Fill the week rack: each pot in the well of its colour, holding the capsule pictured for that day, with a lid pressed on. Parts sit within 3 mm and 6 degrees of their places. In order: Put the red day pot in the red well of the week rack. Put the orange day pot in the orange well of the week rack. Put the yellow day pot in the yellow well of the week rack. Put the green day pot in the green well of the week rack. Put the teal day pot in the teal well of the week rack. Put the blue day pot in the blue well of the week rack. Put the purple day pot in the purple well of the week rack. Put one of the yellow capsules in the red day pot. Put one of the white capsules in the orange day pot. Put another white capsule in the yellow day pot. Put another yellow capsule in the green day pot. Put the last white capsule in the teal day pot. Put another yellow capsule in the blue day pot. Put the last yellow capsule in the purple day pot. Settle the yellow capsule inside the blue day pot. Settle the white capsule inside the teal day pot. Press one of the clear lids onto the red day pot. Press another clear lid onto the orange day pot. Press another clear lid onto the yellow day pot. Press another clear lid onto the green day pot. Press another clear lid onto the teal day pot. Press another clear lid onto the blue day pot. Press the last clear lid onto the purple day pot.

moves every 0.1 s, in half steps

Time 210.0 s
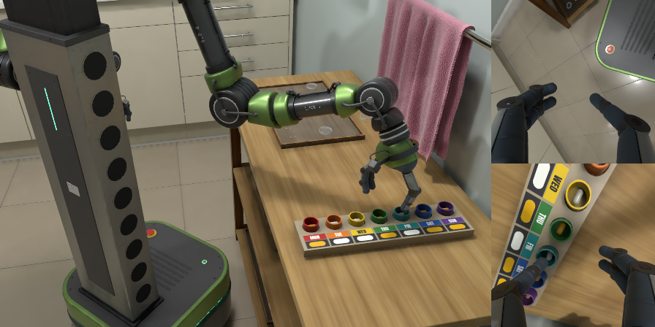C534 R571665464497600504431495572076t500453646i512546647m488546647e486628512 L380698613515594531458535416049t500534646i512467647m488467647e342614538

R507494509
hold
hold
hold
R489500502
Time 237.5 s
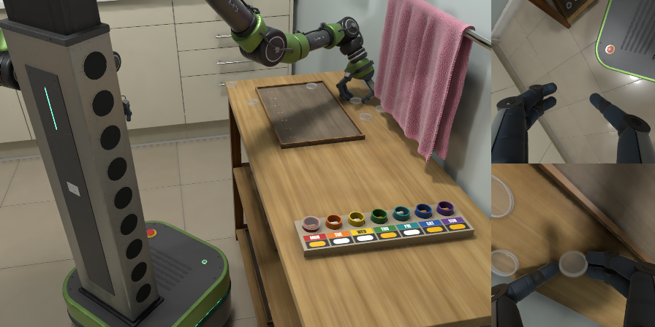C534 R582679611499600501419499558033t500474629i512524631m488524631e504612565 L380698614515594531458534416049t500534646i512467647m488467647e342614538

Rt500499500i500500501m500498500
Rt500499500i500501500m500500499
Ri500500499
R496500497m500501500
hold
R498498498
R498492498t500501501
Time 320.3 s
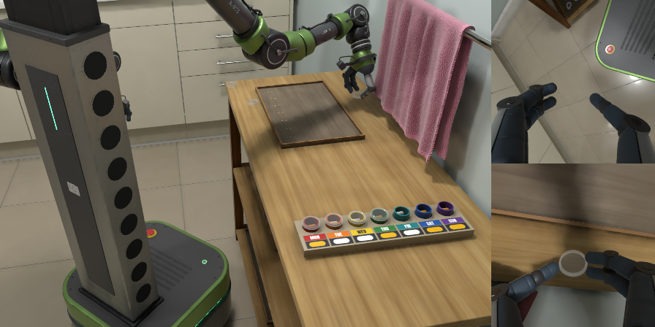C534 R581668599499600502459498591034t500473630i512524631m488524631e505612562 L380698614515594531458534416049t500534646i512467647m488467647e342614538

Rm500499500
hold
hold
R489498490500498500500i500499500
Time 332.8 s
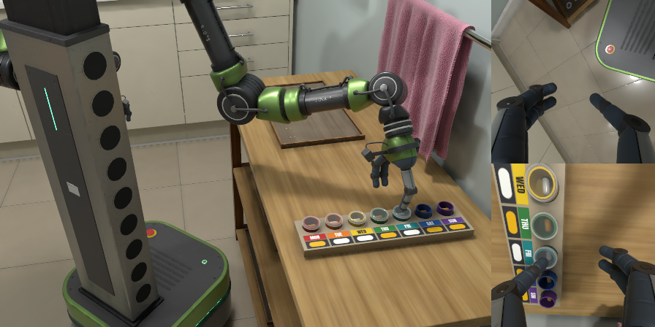C534 R575666467500600499468501595076t500454646i512547646m488546647e490627514 L380698614515594531458535416049t500534646i512467647m488467647e342614538

R500500498
hold
hold
R500498500
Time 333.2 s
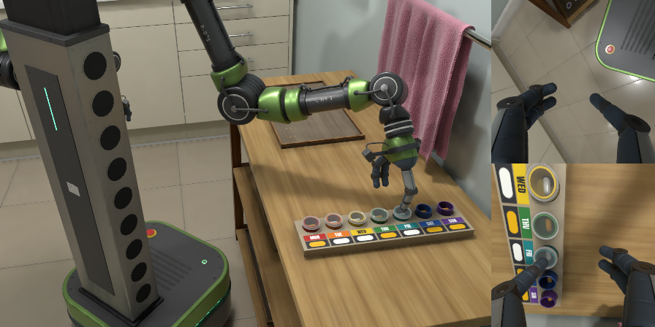C534 R575666467500600499468501595076t500453645i512547646m488546647e490627514 L380698614515594531458535416049t500534646i512467647m488467647e342614538

R500494500
R500490500
R502486500t500499500
R512482504
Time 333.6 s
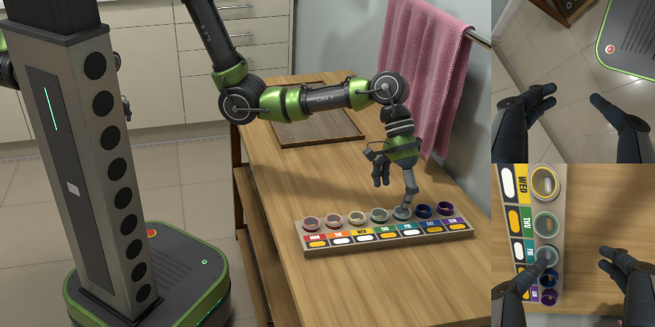C534 R575665467500600499468501595076t500453646i512547646m488546647e490627514 L380698613515594531458535416049t500534646i512467647m488467647e342614538

R521480508
R521484509
hold
hold
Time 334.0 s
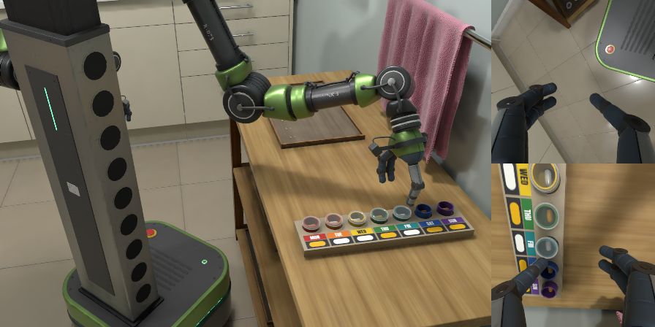C534 R578663468500600499468501595077t500452646i512547646m488546647e493626513 L380698614515594531458535416049t500534646i512467647m488467647e342614538

hold
hold
R496496510500504498500t500504498i500496497m500496497
R494496521499510496500t500512487i500488487m500488486
R489496541497518491500t500513486i500486485m500487485
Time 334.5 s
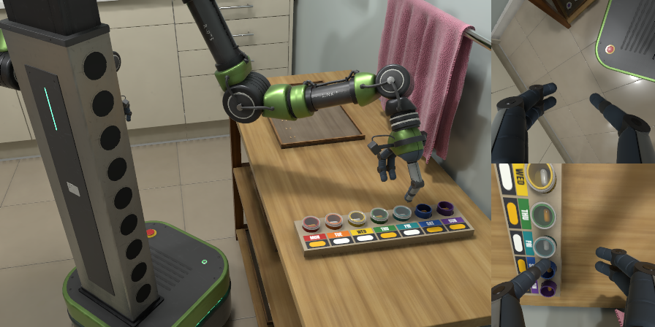C534 R578662469501600499469501595065t500458642i512540642m488540643e493626514 L380698613515594531458535416049t500534646i512467647m488467647e342614538

R486494559496526487500t500511487i500490488m500490488
R479494578497536483500t500504499i500498500m500499500
R475494591497542481500t500501497i500499498m500499498
R468496596500546478500t500502499i500498499m500499499
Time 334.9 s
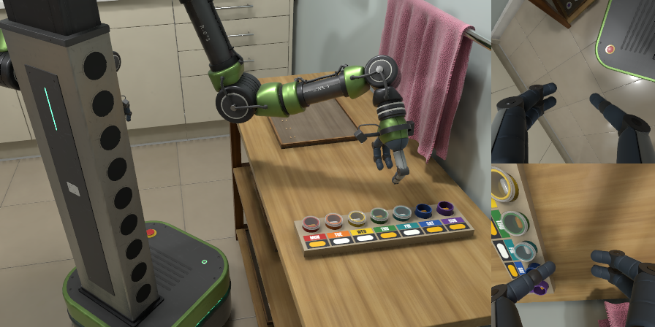C534 R575662481509599496488505599046t500468631i512531632m488531632e488628518 L380698614515594531458535416049t500534646i512467647m488467647e342614538

R464496597500548476500t500509495i500493496m500494496
R458498596503548472500t500501499i500500499m500500499
R456498594505546470500i500501500
R452500594509544469500
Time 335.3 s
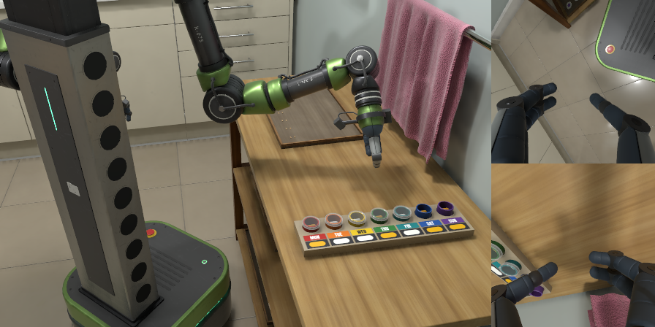C534 R570662495523597493514504599042t500470629i512529631m488530630e479631523 L380698614515594531458534416049t500534646i512467647m488467647e341614538

R449502591511542469500m500501500
R447500589515542468500
R447496589517540468500
R447492587522538467500
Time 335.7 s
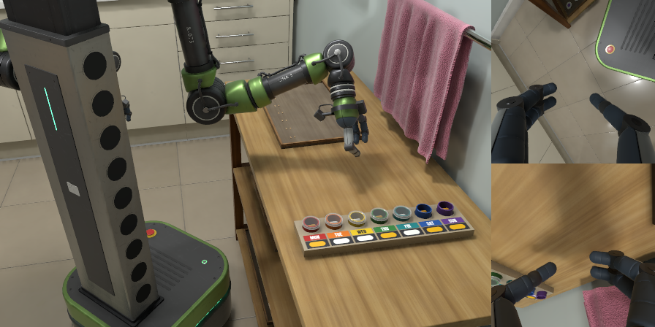C534 R563661509538592493535493593044t500469630i512530631m488530631e467633526 L380698614515594531458534416049t500534646i512467647m488467647e341614538

R448490585524536465500
R448488581526534464500
R449486579530530464500
R448484581533528469500
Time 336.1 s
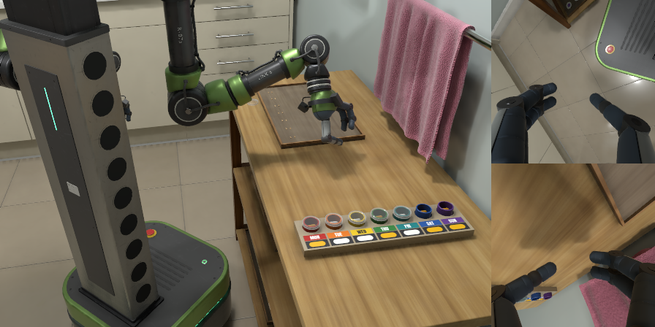C534 R555660522554584497547473584044t500469630i512530631m488530631e454634525 L380698614515594531458534416049t500534646i512467647m488467647e341614538

R446484584538528476500
R443486586542526480500
R443488586543524483500
R444488584545522483500
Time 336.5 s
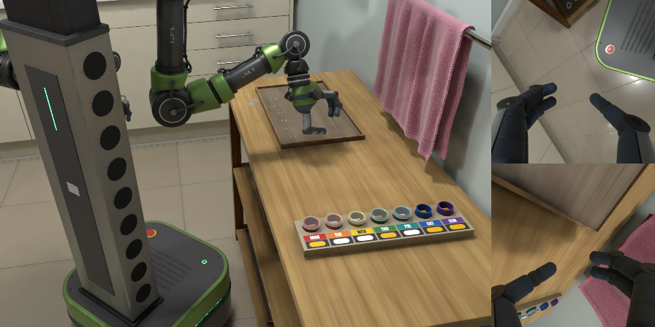C534 R547657535563577506554451569044t500469630i512530631m488530630e444633522 L379698614515594531458534416049t500534646i512467647m488467647e341614538

R446486584547520487500
R443486586550518494500
R443488590550518502500
R442492594551516510500
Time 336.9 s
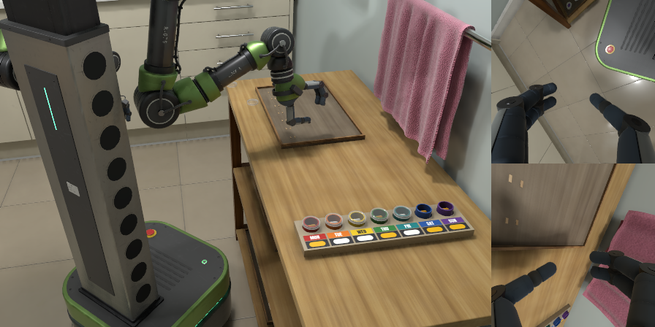C534 R539655548567572517558434548044t500469630i512530631m488530630e436631517 L379698614515594531458535416049t500534646i512467647m488467647e341614538

R442496596550516516500
R441498598549514520500
R439500597549514522500
R439502597548512526500
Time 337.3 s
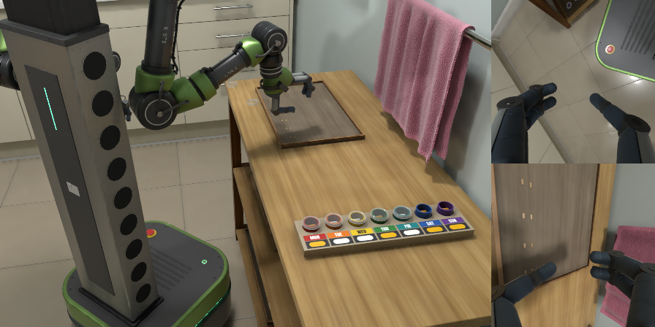C534 R530655563562572530568431526044t500469630i512530631m488530630e435630514 L379698614515594531458535416049t500534646i512467647m488467647e342614538

R439504597548512528500
R442508596541514533500
R444510592532514540500
R446512593525516543500
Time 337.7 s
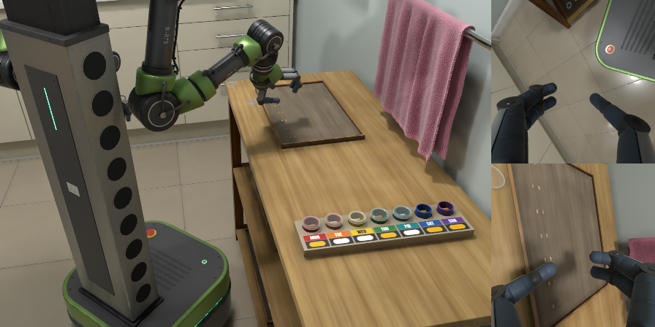C534 R522656576554574540578438508044t500469630i512530631m488530630e436630512 L379698614515594531458535416049t500534646i512467647m488467647e342614538

R446514593521516546500
R444516594517518547500
R444516594513520547500
R444516594506522548500
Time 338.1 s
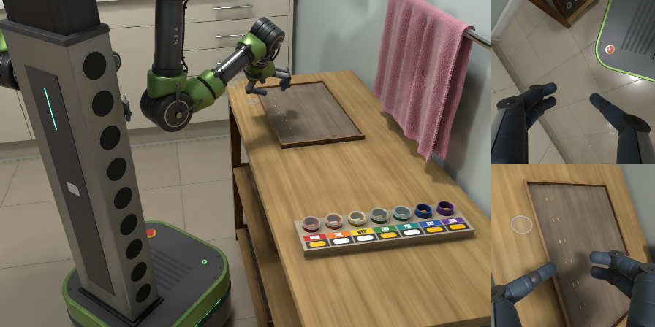C534 R512659592538582542592461493044t500469630i512530631m488530630e443632513 L379698614515594531458535416049t500534646i512467647m488467647e342614538

R446516595502526547500
R448516593497528546500
R448516593491530545500
R449516591487532542500
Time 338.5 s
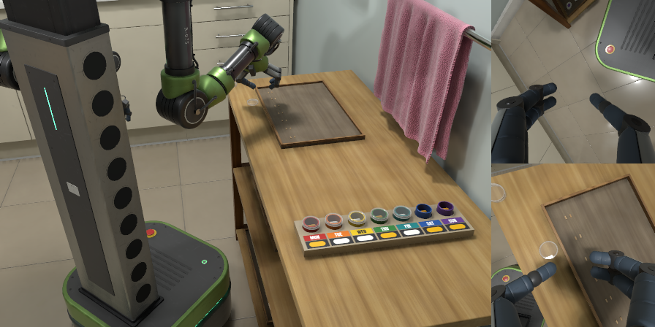C534 R504661604525589537596480481044t500469630i512530631m488530630e452633519 L379698614515594531458535416049t500534646i512467647m488467647e342614538

R447514591483534540500
R447510591482536536500
R446506593481540531500
R444506594481542527500
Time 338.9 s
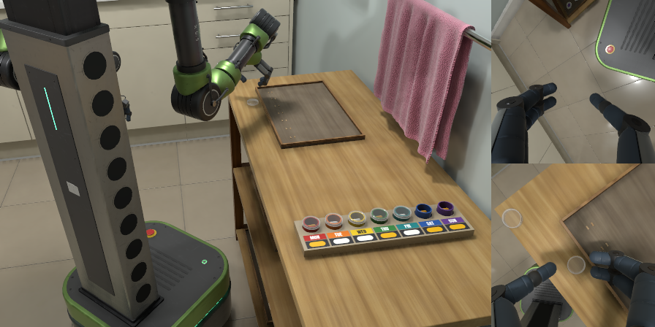C534 R495664619512597523592497462044t500469630i512530631m488530630e460634529 L379698614515594531458534416049t500534646i512467647m488467647e341614538

R442508594482546525500
R440512594484548522500
R442514594483548517500
R442522592483550516500
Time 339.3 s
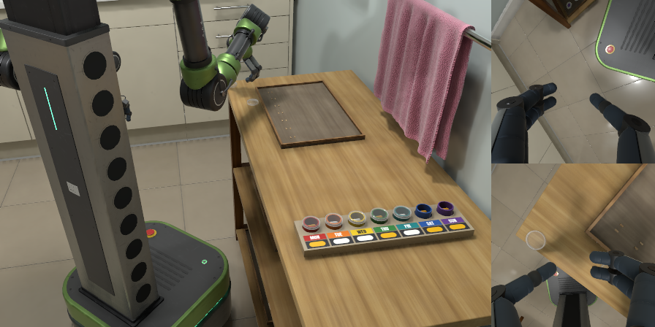C534 R486666633505599511580502440044t500469630i512530631m488530630e464632539 L379698614515594531458534416049t500534646i512467647m488467647e341614538

R447528589484550512500
R451532577485546508500
R459532566487540506500
R468526549489532504500
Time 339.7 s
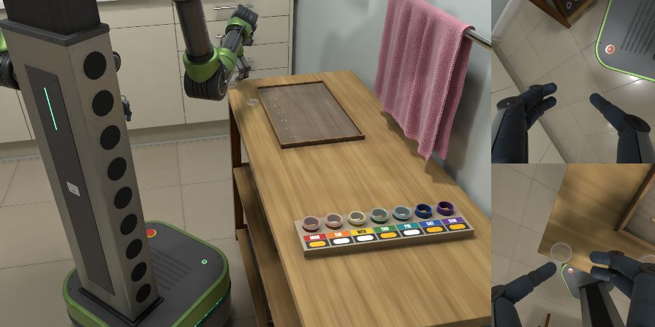C534 R479671645502600501563499423044t500469630i512530631m488530630e465630549 L379698614515594531458534416049t500534646i512467647m488467647e341614538

R476520535493524503500
R487510520
R492506509500508500500
hold
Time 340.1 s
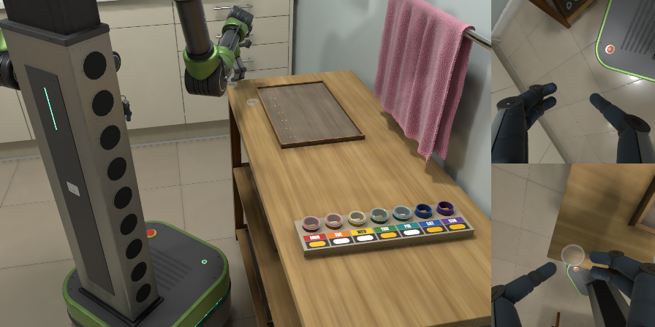C534 R477673649501600498557498418044t500469630i512530631m488530630e465629553 L379698614515594531458534416049t500534646i512467647m488467647e342614538

hold
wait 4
R502500498
hold
hold
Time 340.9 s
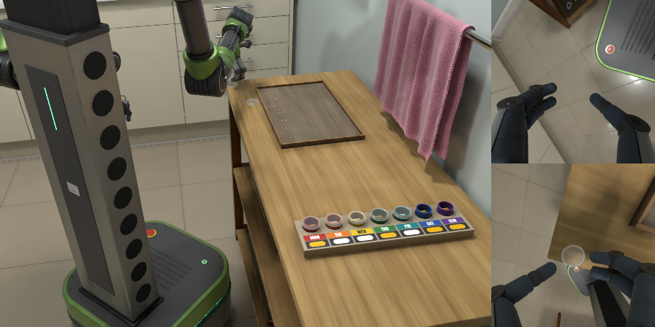C534 R477673649501600499556498417044t500469630i512530631m488530630e465629552 L379698614515594531458534416049t500534646i512467647m488467647e342614538

R500498498
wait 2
R500512498
R500526498
R500538498
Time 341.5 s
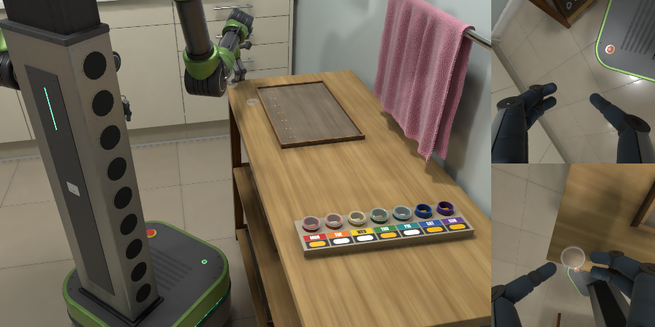C534 R477675649501600498556498417044t500469630i512530631m488530630e465629552 L379698614515594531458534416049t500534646i512467647m488467647e342614538

R500538498
R498530498
R498522498
hold
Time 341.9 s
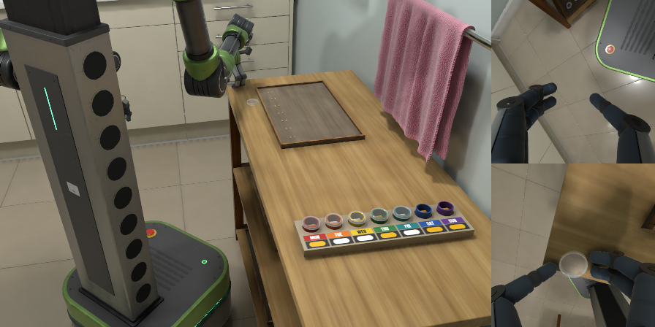C534 R477679649501600499556499417043t500470629i512530631m488530630e465630552 L379698614515594531458534416049t500534646i512467647m488467647e342614538

hold
R501508496498500500500
Rt500498501
Rt500503501i500496500m500496500
R501506496t500504501i500495500m500495500
Ri500495500m500495500
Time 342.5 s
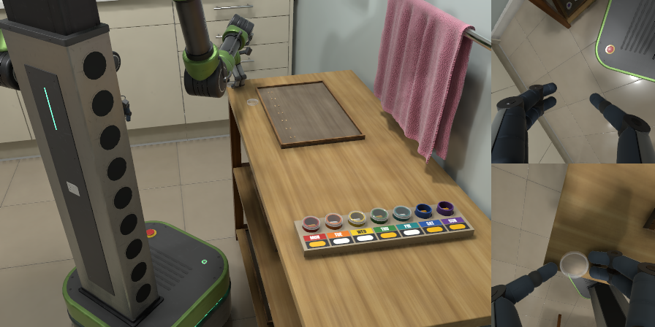C534 R477679649501600499556499417040t500471629i512528631m488528630e465630552 L379698614515594531458534416049t500534646i512467647m488467647e342614538

Rt500504501i500495500m500495500
Rt500504501i500495500m500495500
Rt500499501i500498500m500498500
Rt500499500i500500499m500501500
R501506496
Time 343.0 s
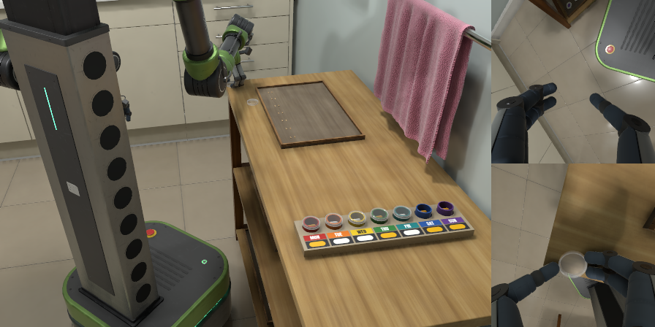C534 R477679649501600499556499417033t500473629i512523631m488524631e465630552 L379698614515594531458535416049t500534646i512467647m488467647e342614538

R501502496
Rt500501501
R501500496
R501498496
R501494496
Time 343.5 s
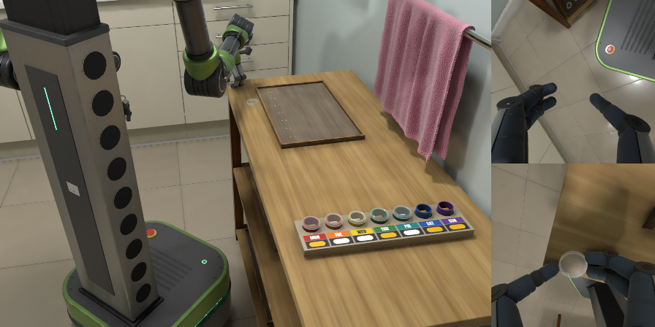C534 R477679649501600499556498417034t500473629i512524630m488525631e465630552 L379698614515594531458534416049t500534646i512467647m488467647e342614538

R501484496
R500474498m500499500
R500460500
R498452500i500499500
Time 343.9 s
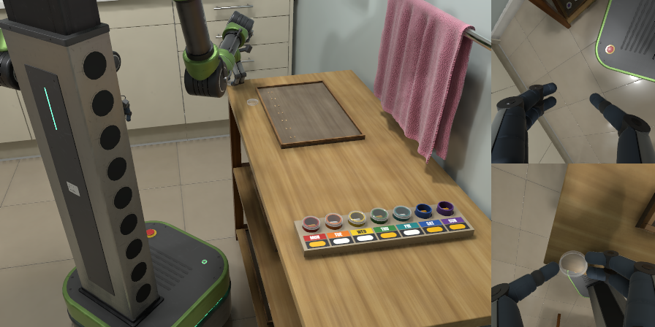C534 R477676649501600498556498417034t500473630i512524630m488524631e465630552 L380698614515594531458534416049t500534646i512467647m488467647e342614538

R498448500
R498448498
R498460498t500501499
R500476498
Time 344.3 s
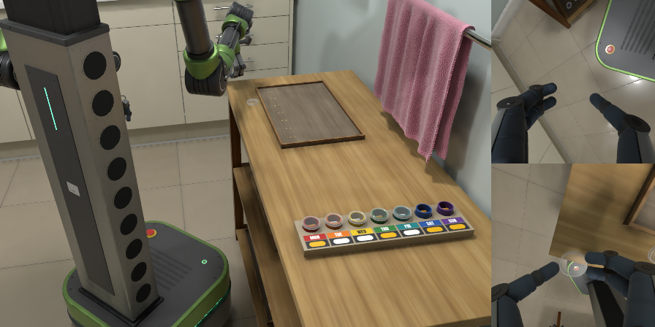C534 R477670649501600498556498417034t500473630i512524630m488524631e465629553 L379698614515594531458534416049t500534646i512467647m488467647e342614538

hold
hold
hold
hold
R506498487
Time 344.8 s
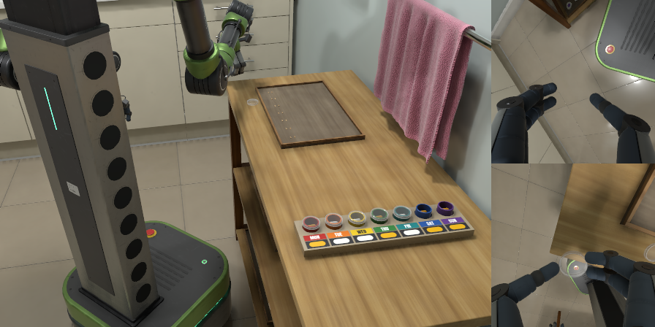C534 R477668649501600498556498417033t500473629i512524630m488524631e465629553 L379698614515594531458534416049t500534646i512467647m488467647e342614538

R515494472
R531492448500502500500
R543490426500504500500
R559492400500506500500
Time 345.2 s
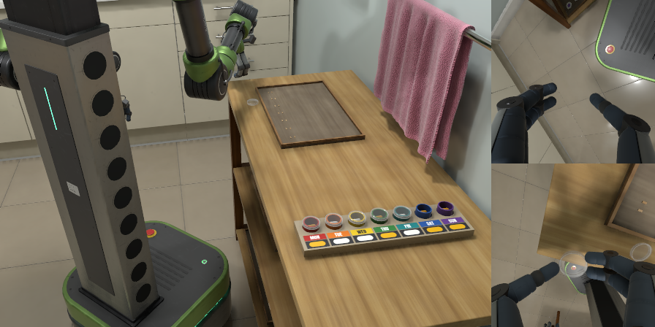C534 R481667643501600498556498417033t500473629i512524630m488524631e465630549 L379698614515594531458534416049t500534646i512467647m488467647e342614538

R568494379500510500500
R577496367500512500500
R578496361500514500500
R580496359498516500500
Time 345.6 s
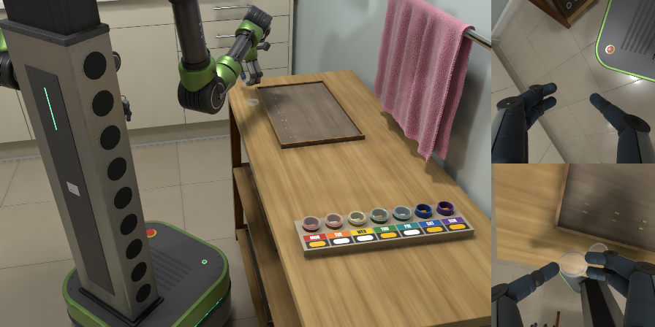C534 R493666622500600499550499414033t500473629i512524630m488524631e463633536 L380698614515594531458534416049t500534646i512467647m488467647e342614538

R580496357498520500500
R582498357498522500500
R582498357498524500500
R584498360498528498500
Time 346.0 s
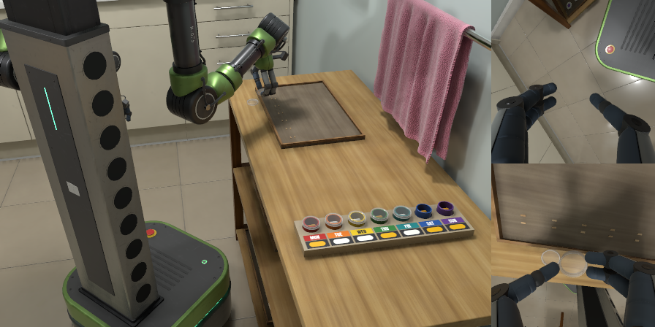C534 R504666603500600499542499409033t500473629i512524630m488524631e457634525 L380698614515594531458534416049t500534646i512467647m488467647e342614538

R584500360498530498500
R582500359498532498500
R582498359498534500500
R581498361498536500500
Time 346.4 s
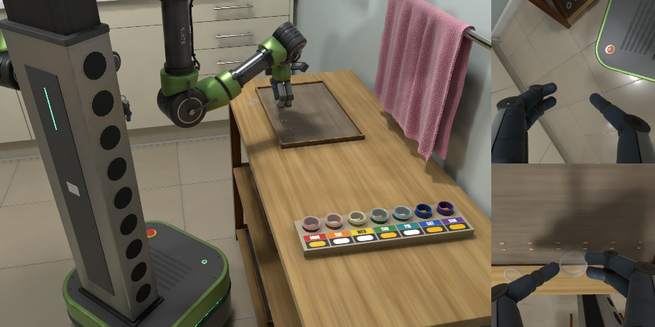C534 R517665582500600499526499404033t500473629i512524630m488524631e451633522 L379698614515594531458535416049t500534646i512467647m488467647e342614538

R583496364498538500500
R583498364498538498500
R583498362496540497500
R584498360496538497500
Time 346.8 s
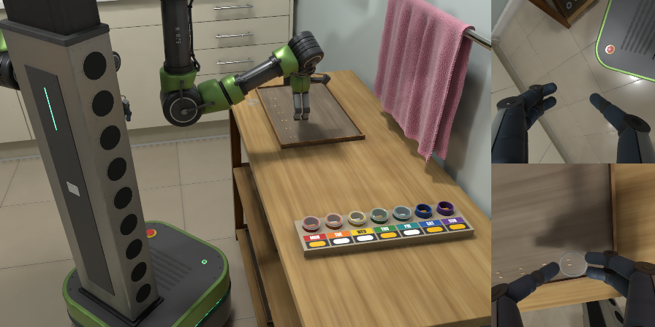C534 R531665559500600499504499400033t500473629i512524630m488524631e451633524 L379698614515594531458535416049t500534646i512467647m488467647e342614538

R584498358496536499500
R586498356498534500500
R584498356498532500500
R584498356498530500500
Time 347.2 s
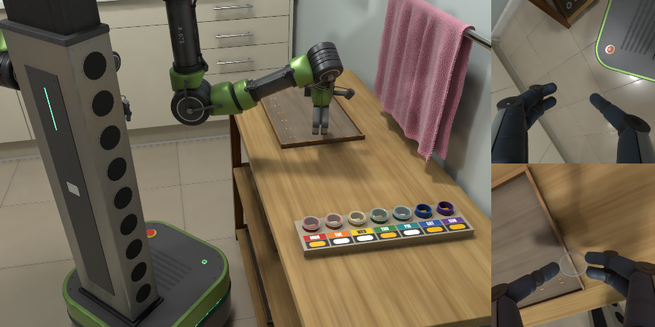C534 R544665537500600499487499401033t500473629i512524630m488524631e458634526 L380698614515594531458535416049t500534646i512467647m488467647e342614538

R584498358498528500500
R586498358498526500500
R586498358498522500500
R586496358498520500500
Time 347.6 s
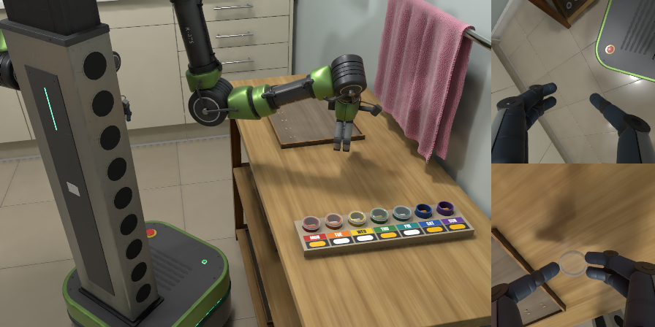C534 R555665519499600499475499403033t500473629i512524630m488524631e471633522 L380698614515594531458535416049t500534646i512467647m488467647e342614538

R584496358498516500500
R584496358498514500500
R584496360496512497500
R581496361
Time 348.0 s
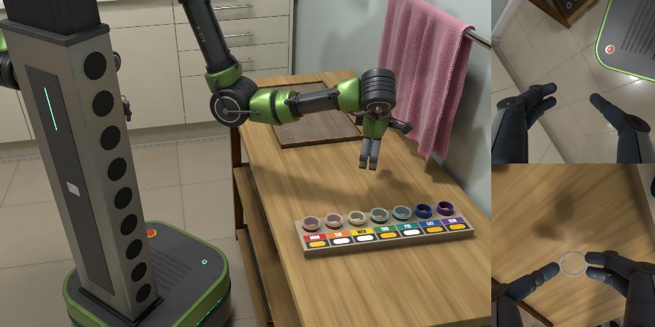C534 R568665497499600499467499406033t500473629i512524630m488524631e486629514 L380698614515594531458535416049t500534646i512467647m488467647e342614538

R581496361498506498500
R580496361498504500500
R579494363498504500500
R574494372
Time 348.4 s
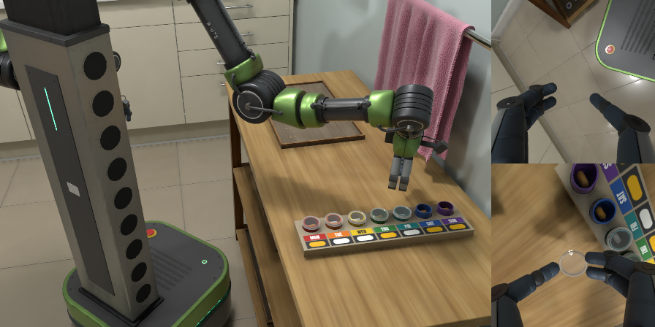C534 R582665474499600499464498407033t500473629i512524630m488524631e500620502 L380698613515594531458535416049t500534646i512467647m488467647e342614538

R565496387
R551496411
R537496435
R521496461
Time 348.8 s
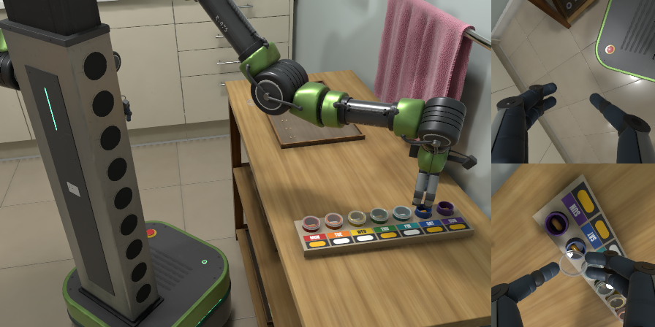C534 R590665461499600498464498407033t500473629i512524630m488524631e511609492 L380698613515594531458535416049t500534646i512467647m488467647e342614538

hold
hold
hold
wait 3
R499498504
